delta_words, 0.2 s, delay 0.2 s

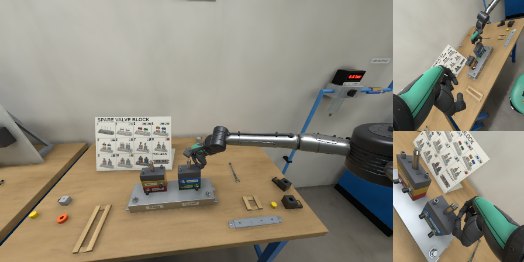R 8 439 435, 0 100 -1, -50 1 86, 0, tips 18 36 106, 19 57 108, 6 43 67, -9 40 59, -20 39 54. L -354 155 116, 0 100 0, -40 0 -91, 12, tips 17 -28 106, 17 -67 108, 6 -44 74, -10 -40 66, -21 -39 59. Base. Camera 601, 0 52 85, 100 -1 0

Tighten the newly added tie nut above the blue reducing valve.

R down 1 near 4 cw 42t500508496i502489494m500501497r499501498l500501498 L near 1 tipaway 0 open 1t500500500i500500500m500500501r500500500l500500500 B500500500
